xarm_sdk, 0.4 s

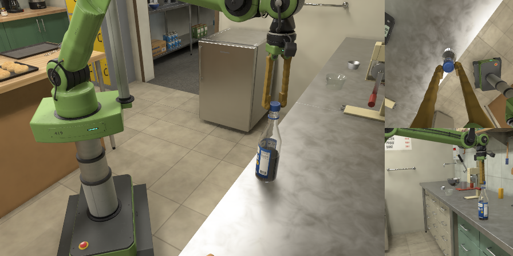R 650 635 258, 3 1 -100, 2 -100 -1, 30. Camera 1308 272 601, -85 17 -50, 21 98 -2
arm.set_servo_cartesian([650.1, 635.4, 257.7, -179.7, -2.0, 1.3])
arm.set_gripper_position(263)

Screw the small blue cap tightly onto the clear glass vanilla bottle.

arm.set_servo_cartesian([649.5, 634.9, 248.5, -179.7, -2.0, 1.3])
arm.set_gripper_position(6)
